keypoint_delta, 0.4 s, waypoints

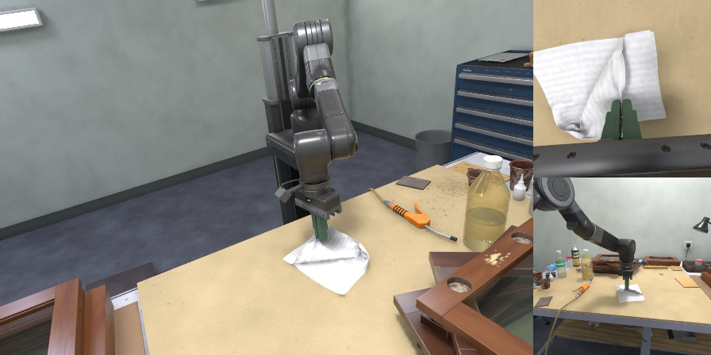R 56 506 711, 1 100 -3, -57 3 82, 2. Camera 1356, -7 42 90, 99 15 0

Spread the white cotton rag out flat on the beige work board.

R500473499489491453510497451
